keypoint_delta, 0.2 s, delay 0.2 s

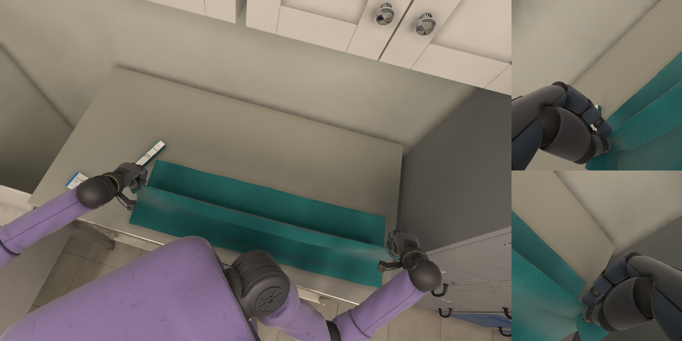R 463 882 169, 12 99 -3, 26 0 97, 0, tips 17 33 106, 26 46 107, 7 46 107. L -297 880 356, 1 100 7, -28 7 -96, 0, tips 17 -31 106, 26 -44 107, 7 -44 107. Camera 1034, 6 91 42, 100 -7 0

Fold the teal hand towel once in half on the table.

R521552548485501504485501504t505534482i500479486m500488493 L510554547504499509504498509t504466482i500521486m500512493
